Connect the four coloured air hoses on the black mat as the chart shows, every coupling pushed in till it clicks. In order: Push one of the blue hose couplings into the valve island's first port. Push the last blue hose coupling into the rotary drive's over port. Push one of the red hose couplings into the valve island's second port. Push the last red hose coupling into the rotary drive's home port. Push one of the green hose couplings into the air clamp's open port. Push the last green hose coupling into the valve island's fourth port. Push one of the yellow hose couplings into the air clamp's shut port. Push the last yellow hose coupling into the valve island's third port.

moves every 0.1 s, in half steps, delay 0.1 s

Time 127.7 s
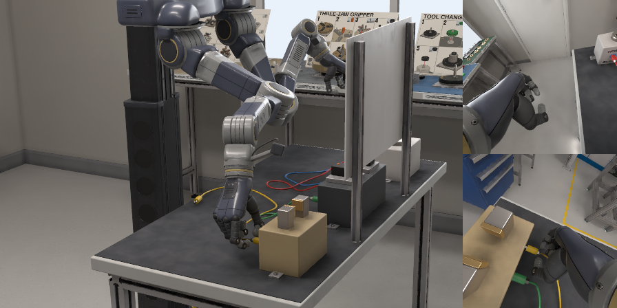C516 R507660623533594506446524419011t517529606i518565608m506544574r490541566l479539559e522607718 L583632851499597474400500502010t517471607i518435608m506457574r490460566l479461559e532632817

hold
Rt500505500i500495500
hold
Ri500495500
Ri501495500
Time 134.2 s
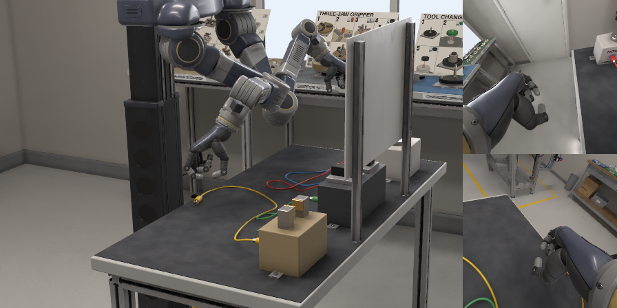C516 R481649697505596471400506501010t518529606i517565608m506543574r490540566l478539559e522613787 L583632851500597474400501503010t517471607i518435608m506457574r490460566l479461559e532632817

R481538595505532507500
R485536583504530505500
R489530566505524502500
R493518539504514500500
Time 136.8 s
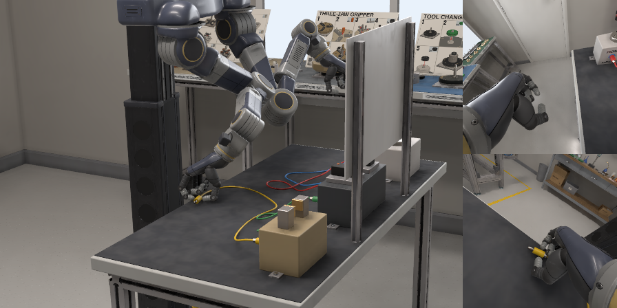C516 R474670715492596475404500528010t518529606i517565607m506543574r490540566l478539559e513616798 L583632850500597474400501503010t517471607i518435608m506457574r490460566l479461559e531632817

Ri501495500
Rt500503500i501495500
Ri501495500
Ri499500500
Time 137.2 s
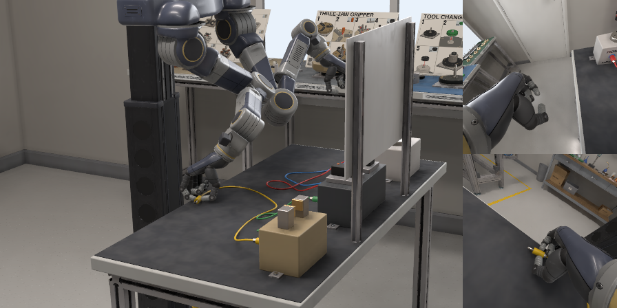C516 R474670715492596475404499528004t518533606i518560608m506543574r490540566l478539559e513616798 L583631850500597474400501503010t517471607i518435608m506457574r490460566l479461559e531632817

Rt500504498i501495497m500500499r500500499
Rt501510495i502490494m500500497r500500497l501500498
Rt501515492i503485491
R500498500m500500497r500500497l501500497
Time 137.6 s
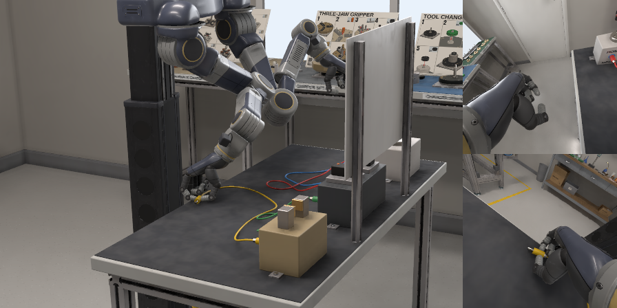C516 R474671715492597475404499528001t518534605i519558607m506543573r490540564l479539558e513616798 L583631850500597474400501503010t517471607i518435608m506457574r490460566l479461559e531632817

R500470500t501515493i502485492m500500497r500500497
R503440501499498498500t502514494i502486493m500500497l500500498
R519428499499488498500t502509497i501490496m500500497r500500497l500500498
R539432496499476498500t502509496i501490495m500500497l500500498e500474523
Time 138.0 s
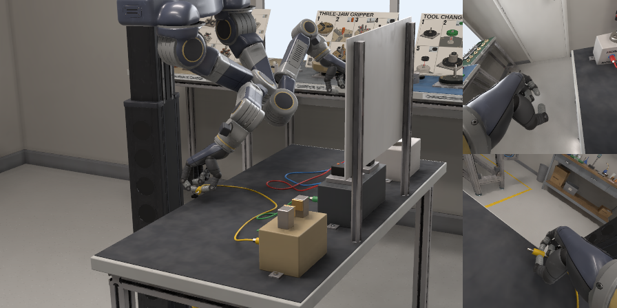C516 R475662715493597475404500526000t517535605i519557607m507543569r490540561l479540555e514614798 L583631850500597474400501503010t517471607i518435608m506457574r490460566l479461559e531632817

R550446491499468496500t502511494i502488493m500500497r500501497l500501498e493476526
R555460487496464495500t502513493i502486492m500500497l500501498e485484523
R558470484496462495500i503487492m500500497r500501498l500501498
R561476485498462494500t501510495i502490494r500501498l500501498
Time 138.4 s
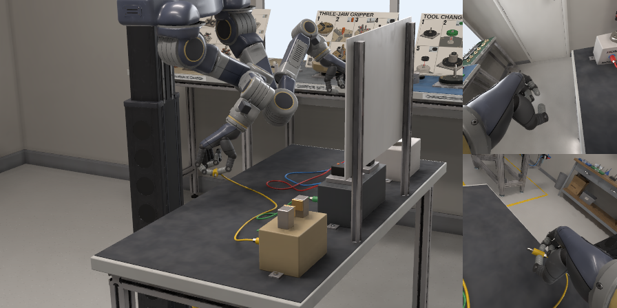C516 R487651712502596473400503502000t518535606i519557608m507543565r490541558l479541553e512609804 L583631850500597474400501503010t517471607i518435608m506457574r490460566l479461559e531632817

R560482488499464496500t501506497i500493496m500501498
R559488486499464496500r499501499
R560492483498462494500r499501499l500501499
R560496483500462494500m500501499r499502499
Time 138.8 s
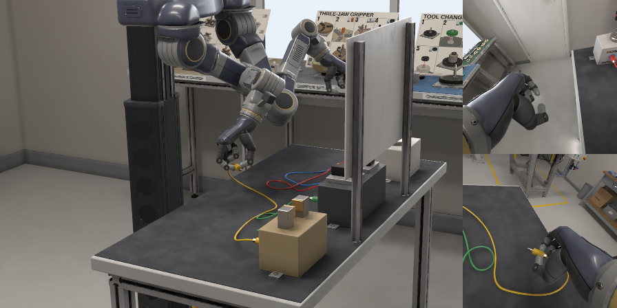C516 R501648709513596474403506475002t518534606i518558608m507544563r490541556l478541551e509609807 L583631850500597474400501503010t517471607i518435608m506457574r490460566l479461559e532632817

R558498484500462494500e499498503
R559500486500464494500
R561506485500464494500
R558512484500462496500
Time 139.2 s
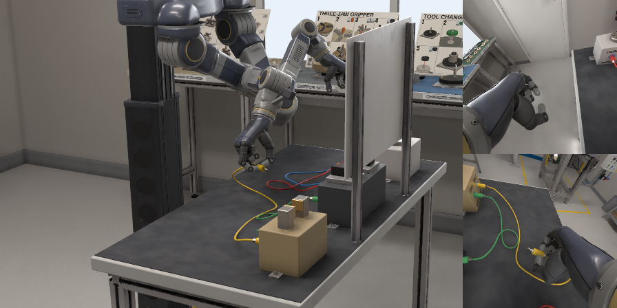C516 R515648706523595479415510449002t518534606i518558608m507545562r490543555l478542551e509609807 L583631850500597474400501503010t517471607i518435608m506457574r490460566l479461559e532632817

R558516484502462495500t501508496
R560520483502464493500t501510495i502490494
R562524483502464495500t501511494i502489493e513508482
R561528481503464497500t502513493i503487492e517508478
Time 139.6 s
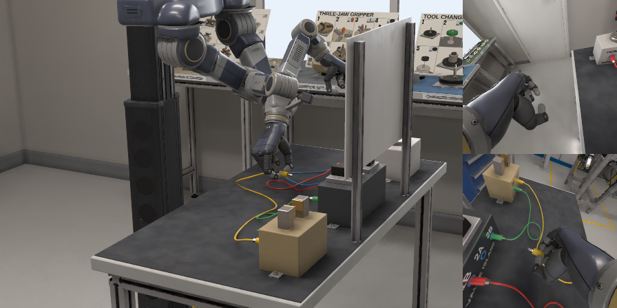C516 R529652703531594488433513427002t518534606i518557608m507545562r490543555l478542551e510612804 L583631850500597474400501503010t517471607i518435608m506457574r490460566l479461559e532632817

R560534479505472502500t502515492i503486491e526508467
R559538475507480508500t502516491i503485490e535506457
R550530474507490506500i503485491
R536516477503496503500
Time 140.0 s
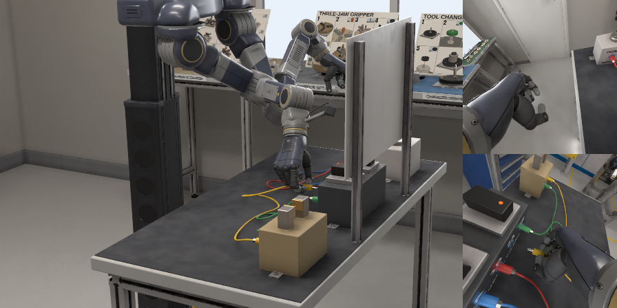C516 R543660698529596499448515416001t518535605i519557607m507545562r490543555l478542551e515613797 L583631850500597474400501503010t517471607i518435608m506457574r490460566l479461559e532632817

R519504488
R503500497500500500500t502512494i501488494
R498498501t502507497i501493497
R498498501t502506497
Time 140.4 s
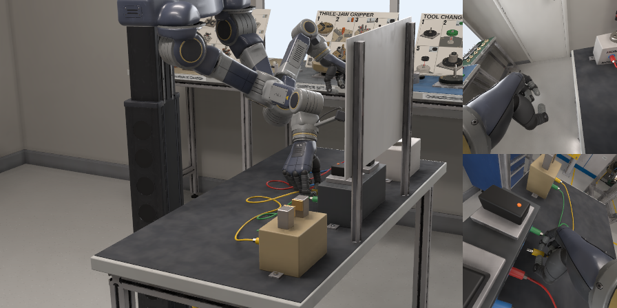C516 R546661696528596500448515416001t517535606i523557607m507545562r490543555l478542551e519613793 L583631850500597474400501503010t517471607i518435608m506457574r490460566l479461559e532632817

Ri496493496
Ri499493496
hold
hold
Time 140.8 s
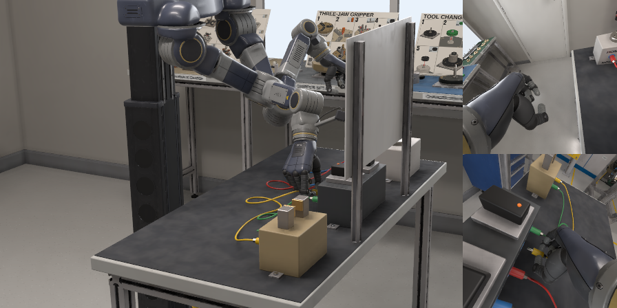C516 R547661696528596500448515416002t519534606i519557608m507545562r490543555l478542551e519613793 L583631850500597474400501503010t517471607i518435608m506457574r490460566l479461559e532632817

R502498499500502500500
R507498497500504500500
R510498494500504500500
R512500493
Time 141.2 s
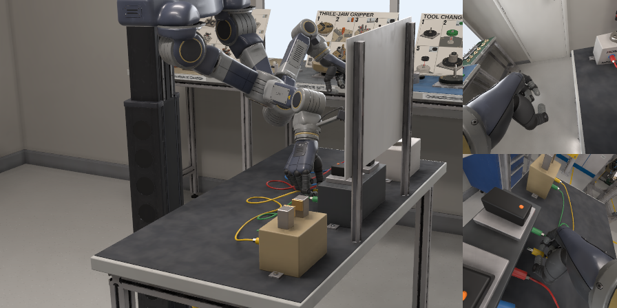C516 R548661695528596499446515417002t519534606i519557608m507545562r490543555l478542551e519613792 L583631850500597474400501503010t517471607i518435608m506457574r490460566l479461559e532632817

R510500494
R509498495
R505496496
R503498497t502508496
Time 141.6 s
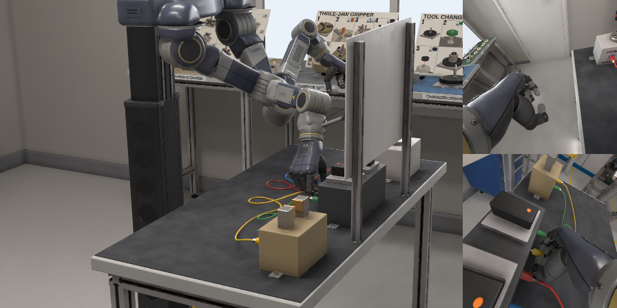C516 R550661694528596499446515417002t518534606i519557608m507545562r490543555l478542551e521612790 L583631850500597474400501503010t517471607i518435608m506457574r490460566l479461559e532632817

Rt502510495i501491494
Rt502511494i502489493
Rt502514493i502487492
R504500499t502515492i503485491
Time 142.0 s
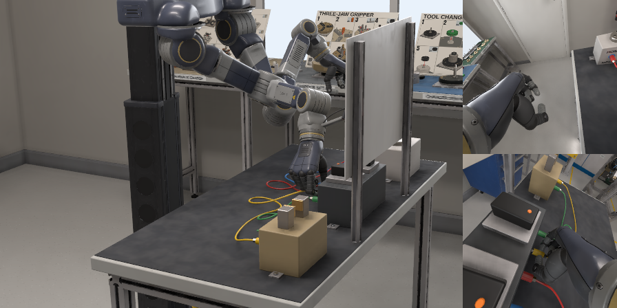C516 R550661694528596499446515417002t518535605i520557607m507545562r490543555l478542551e521612790 L583631850500597474400501503010t517471607i518435608m506457574r490460566l479461559e532632817

R511498496t501516491i500484490
R515498494
R514498492
R519498493
